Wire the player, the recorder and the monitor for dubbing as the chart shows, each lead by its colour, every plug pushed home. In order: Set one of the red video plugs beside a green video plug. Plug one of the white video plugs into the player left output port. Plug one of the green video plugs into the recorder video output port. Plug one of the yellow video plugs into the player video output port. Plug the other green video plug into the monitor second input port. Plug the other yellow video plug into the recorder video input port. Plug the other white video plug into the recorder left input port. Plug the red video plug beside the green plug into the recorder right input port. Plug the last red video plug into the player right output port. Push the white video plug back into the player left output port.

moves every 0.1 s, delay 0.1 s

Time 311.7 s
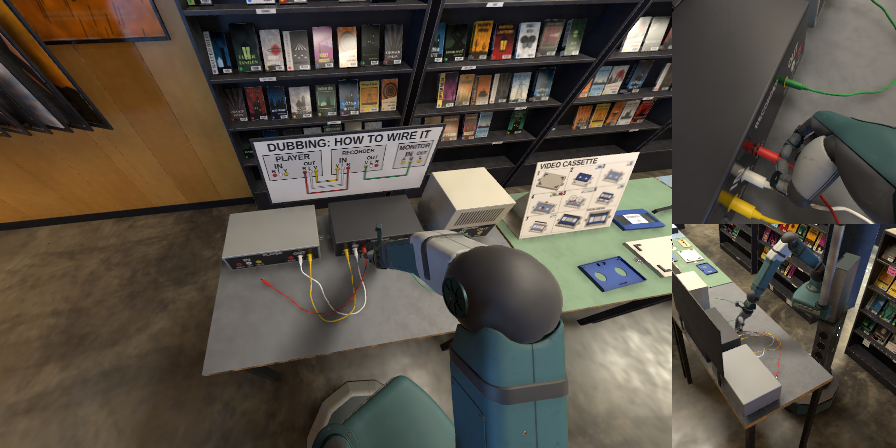C551 R527683355438567540576564511000t518536606i519554607m506543565e543561275 E557551

R498500508t501506497i501494497m500501498
R498500507
R498499507m500501499
hold
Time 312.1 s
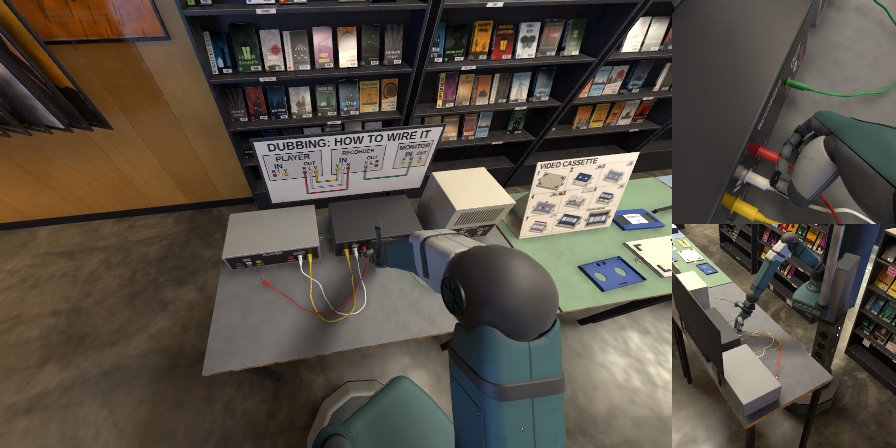C551 R527683356438567539576564511000t518536606i520554607m506544563e543562275 E557551

hold
hold
R498500508
hold
R498499509
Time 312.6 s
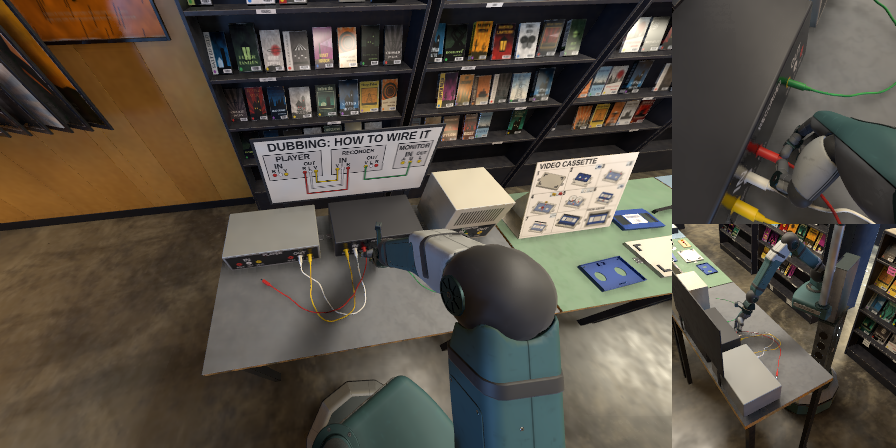C551 R527684357438567539576564511000t517536606i519554607m506545563e543562276 E557551

hold
hold
R498499506t501505498i501495498m500500501
R498499502t500499500i499503500m500499505
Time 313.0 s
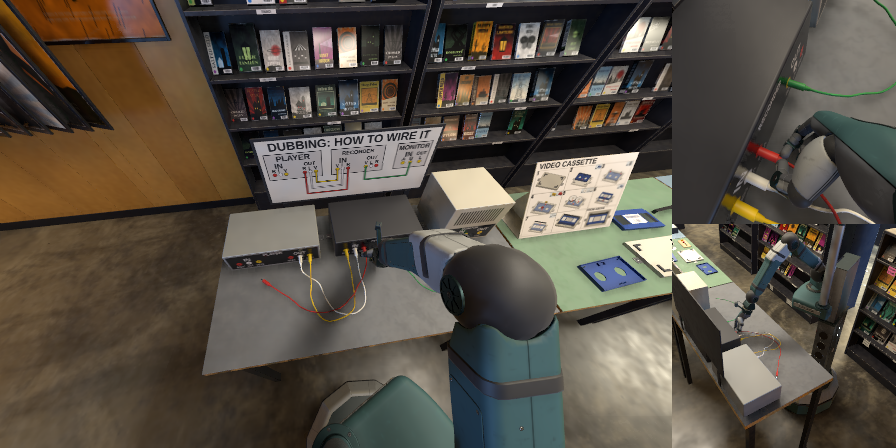C551 R527684357438567540576564511000t517536605i519554607m506545563e543562276 E557551

R499500500t500493500i498511500m500499508
R499500499t500490502i498514501m500500506
R500500498t500490503i498512501m500501504
R500500498t500495500i499505500m500500502
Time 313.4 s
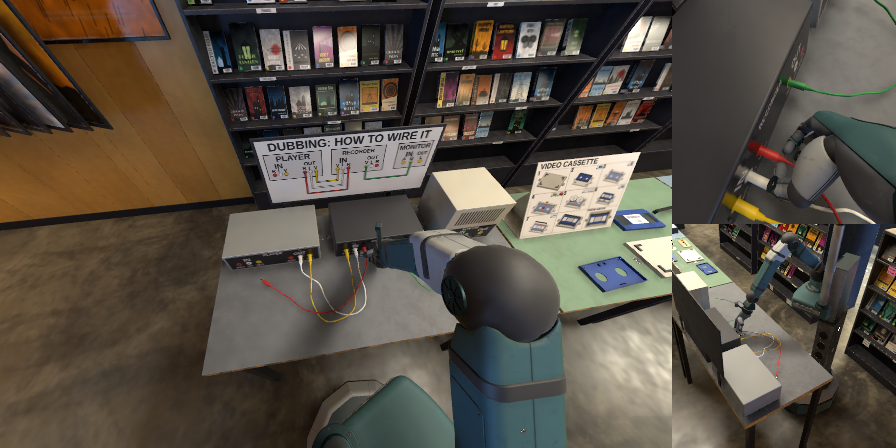C551 R527683356438567540576564511011t517529606i518565608m506544570e543561275 E557551

Rm500499504
R501499499t500500499
R504493498499499499500
R507486496
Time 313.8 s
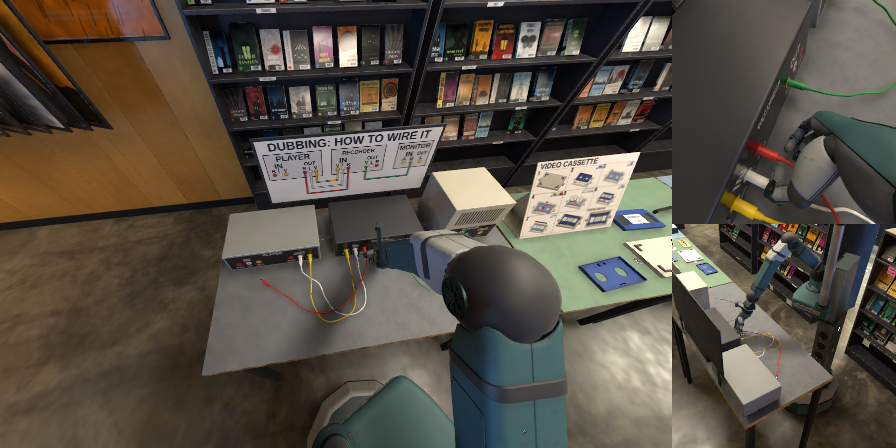C551 R528683356438567540576564511015t518526606i517568607m506544574e543561274 E557551

R505482495499497498500
R500482493498495498500
R494484491498493497500
R489486490498492497500
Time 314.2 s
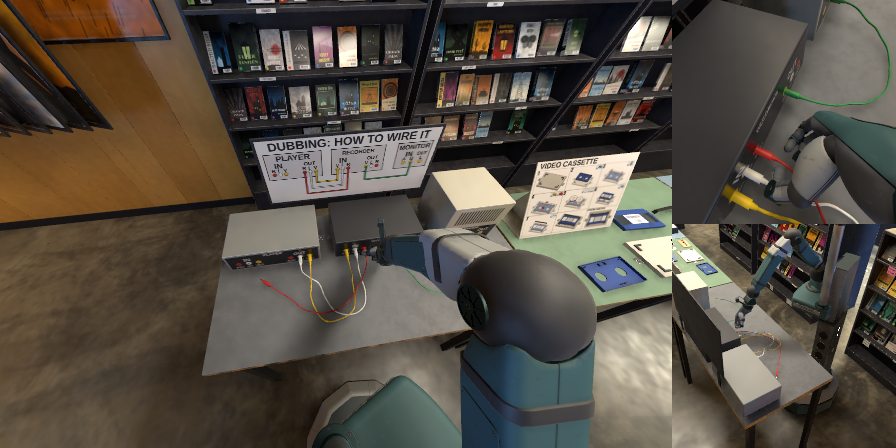C551 R529677354438569536577562513014t518526606i517568607m506544574e544557270 E557551

R485488490498491498500
R482490490498490498500
R481494491499489497500
R480498492500489497500
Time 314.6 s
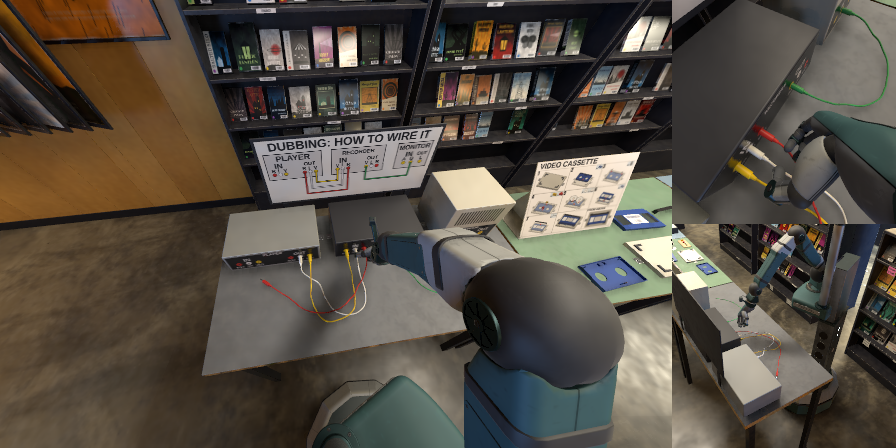C551 R523672349436573525577560523014t518526606i517568607m506544574e543553266 E557551

R480499493501489497500
R480499494501488497500
R479498495501486497500
R478499496502486497500
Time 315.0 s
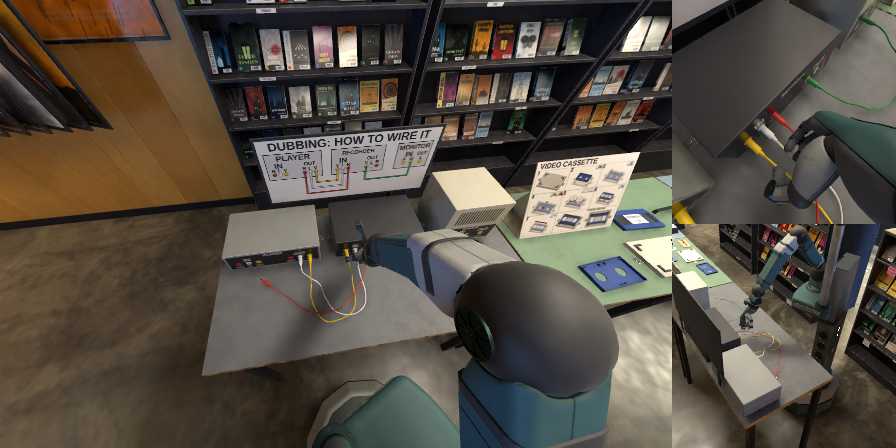C551 R516672346436575516575557534014t518526606i517568607m506544574e540553265 E557551

R477499496503485497500
R477499495503484496500
R476499494503484496500
R476500494504484496500
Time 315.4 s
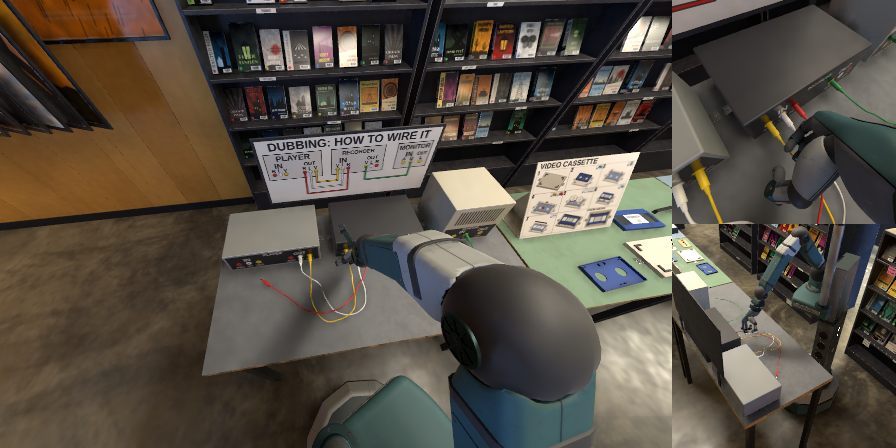C551 R506671344438578504567551554014t518526606i517568607m506544574e537553264 E557551

R475501495504483496500
R475501495504483496500
R475500495505483496500
R475500495506482496500
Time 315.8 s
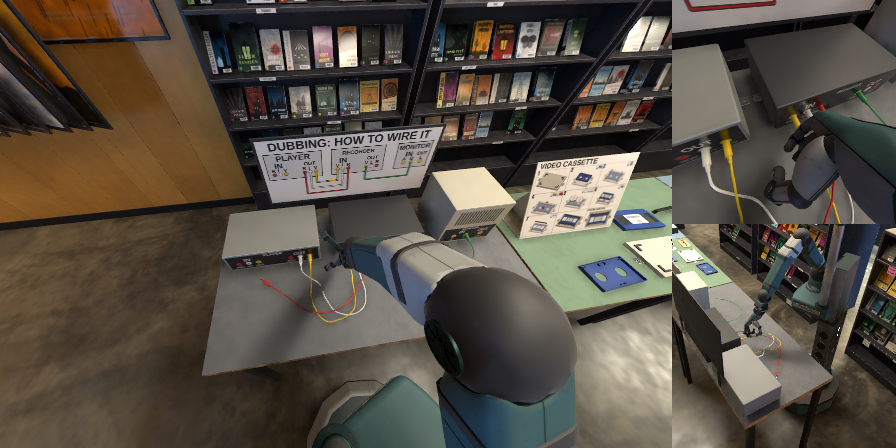C551 R498672342442581495557545569014t518526606i517568607m506544574e533553264 E557551

R475500495506482496500
R474501495506482496500
R475501495506483496500
R476501495506483496500
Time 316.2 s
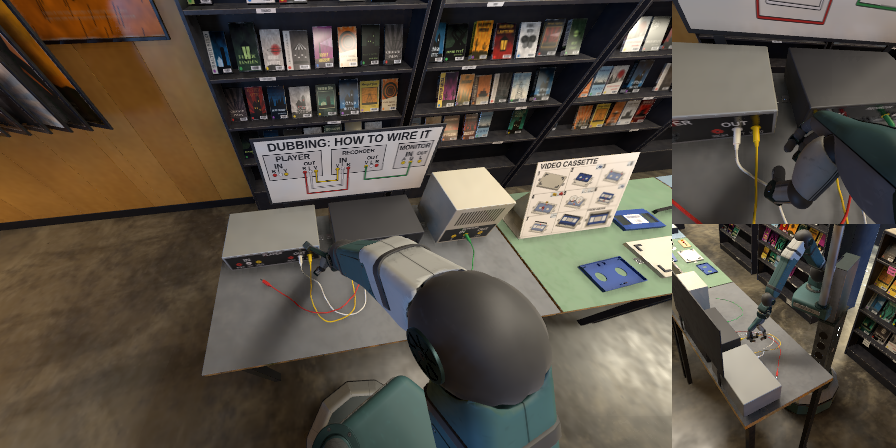C551 R487672339450586487537534586014t518526606i517568607m506544574e529554263 E557551

R477501496506484496500
R477501496506484496500
R477501495506485496500
R477501495507485497500
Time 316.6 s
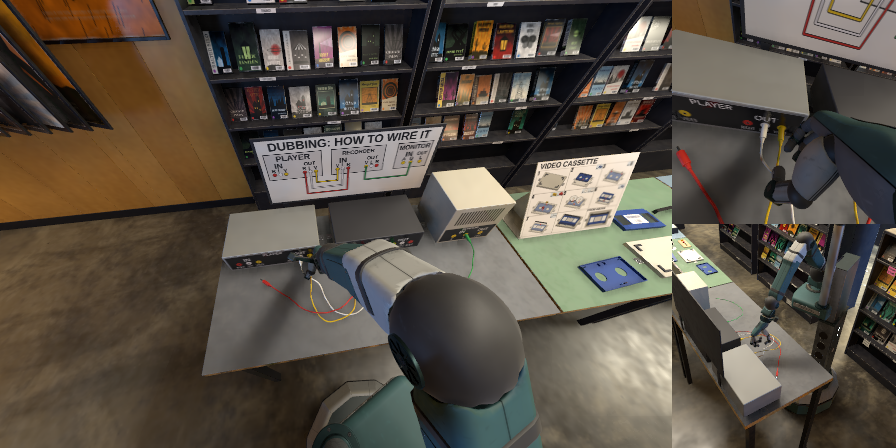C551 R478673337459590484517525595014t518526606i517568607m506544574e525555263 E557551

R479501495507486497500
R480501496506487497500
R482501496506488497500
R483501496506488497500
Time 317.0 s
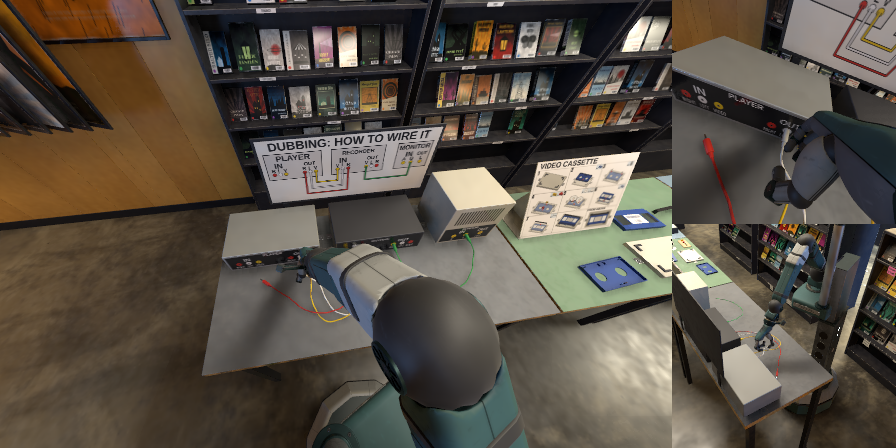C551 R470673336467593485499516599014t518526606i517568607m506544574e522557263 E557551

R484501496505489497500
R484501496505490497500
R485501497505491498500
R487500497505491498500
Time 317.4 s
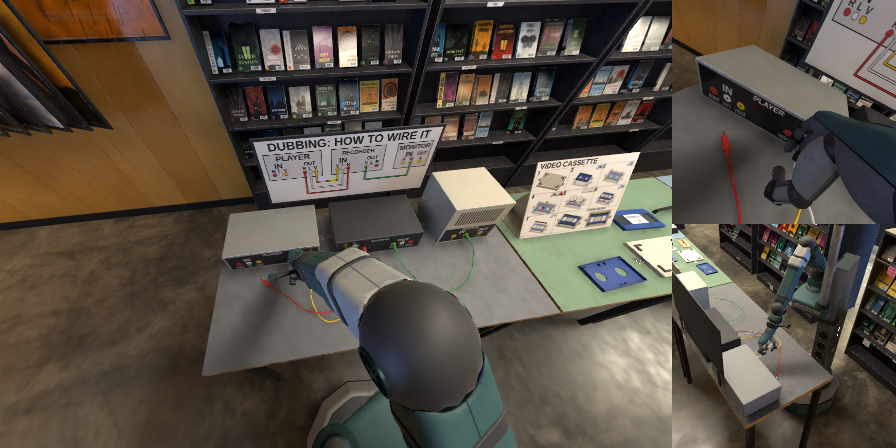C551 R464674335473595487484509598014t518526606i517568607m506544574e519558263 E557551

R488500497505492498500
R488500497504492498500
R489500498504493498500
R489500498504494498500
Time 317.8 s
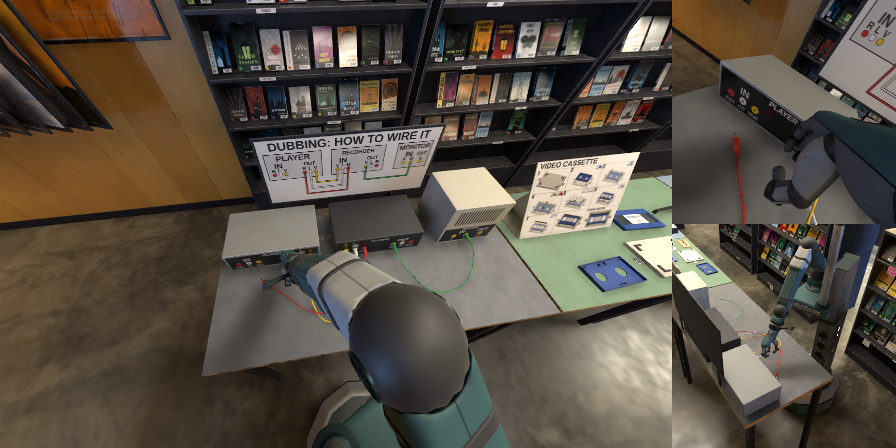C551 R459674334477597490473503596014t518526606i517568607m506544574e516559262 E557551

R490501497504494499500
R491501497503494499500
R495501498502496499500
hold
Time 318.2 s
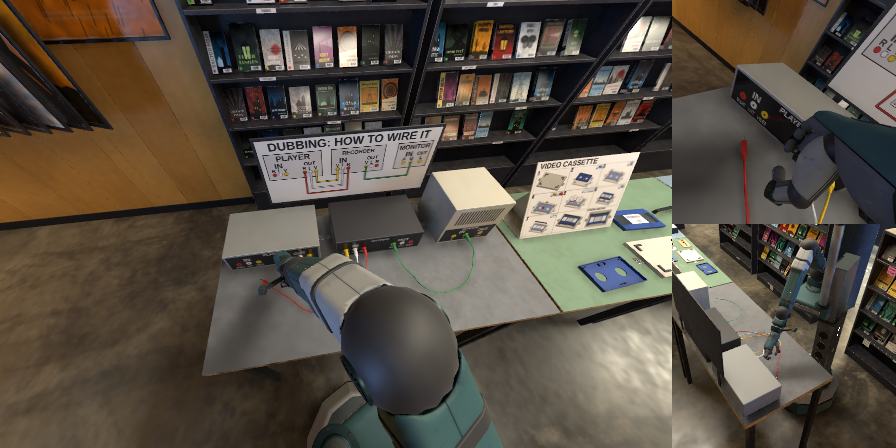C551 R456675333480598494465499594014t518526606i517568607m506544574e515559262 E557551

hold
hold
B498500499
B494500495
B487500489
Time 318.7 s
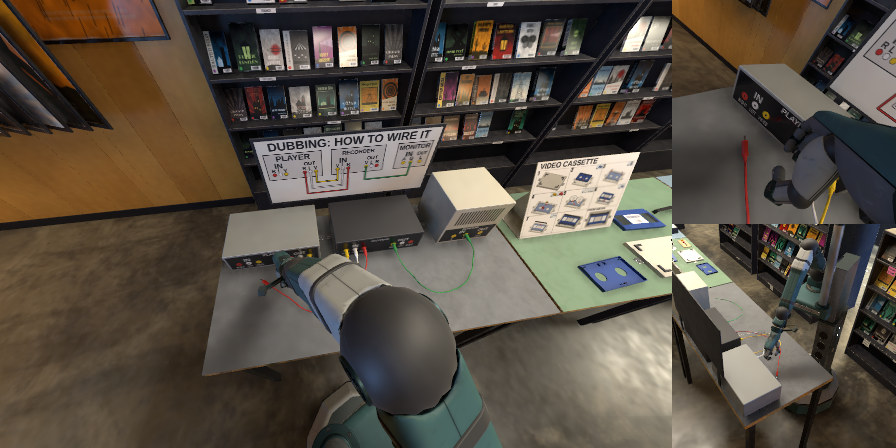C551 R455675333480598494465499594014t518526606i517568607m506544574e514560262 E557551

B479500482
B471501475
R500499500 B464501469
B457501464
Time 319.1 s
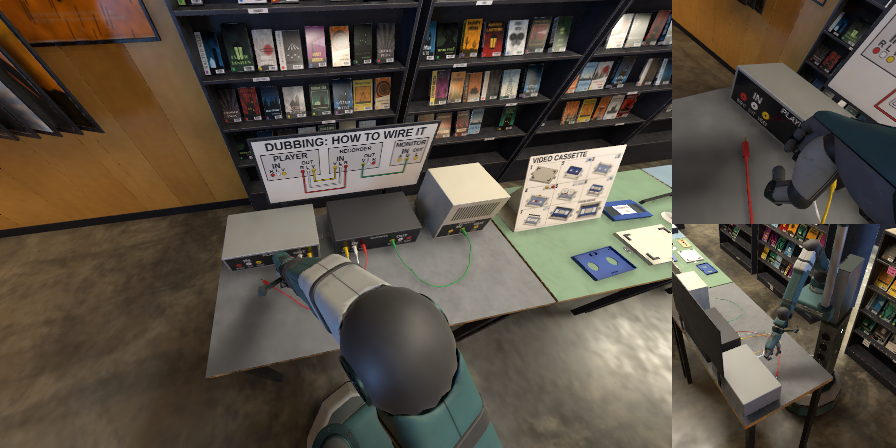C551 R455675333480598494465499594014t518526606i517568607m506544574e514560262 E557551

B451502460
B445502454
B441503451
B436503447
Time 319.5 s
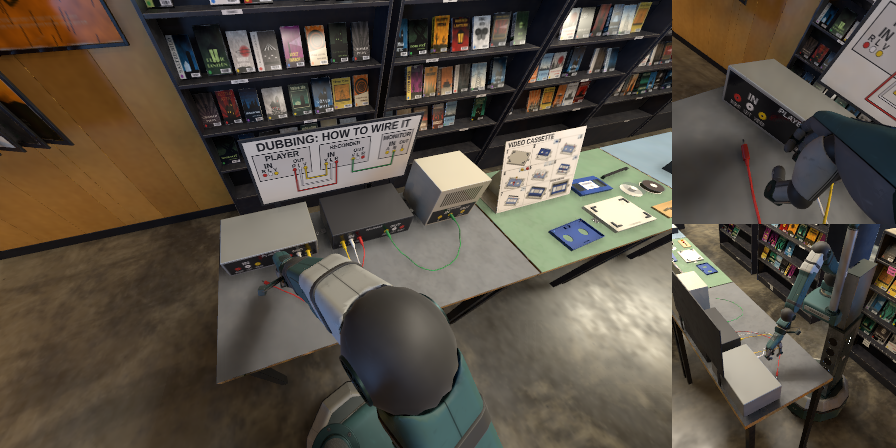C551 R456674333480598494465499594014t518526606i517568607m506544574e513560261 E557551

R501500500 B432504443
R500500500500500500500 B429504441
B426504439
B424504438
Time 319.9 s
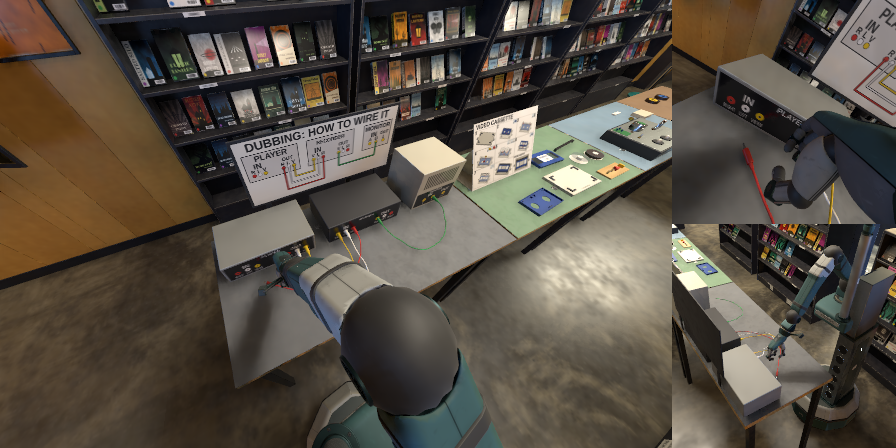C551 R456674333480598494465499594014t518526606i517568607m506544574e513559261 E557551

R500500500 B423505436
B423505435
B424505437
B425504439
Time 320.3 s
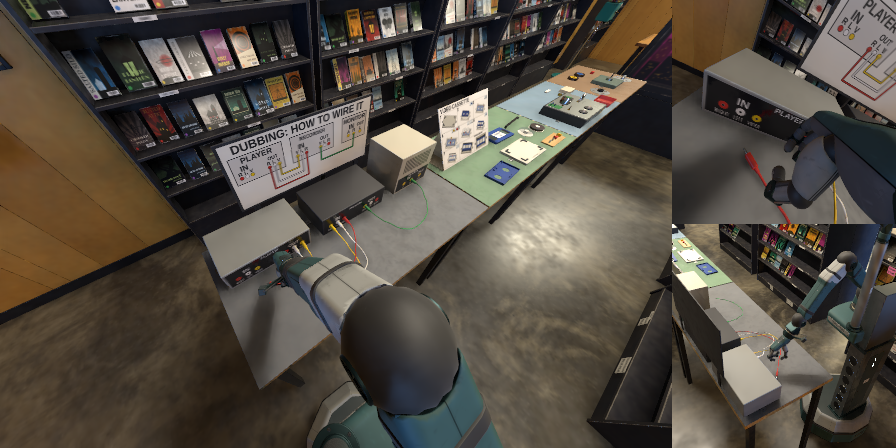C551 R456674334480598494465499594014t518526606i517568607m506544574e514560262 E557551

B426504440
B429504441
B433504443
B437504447
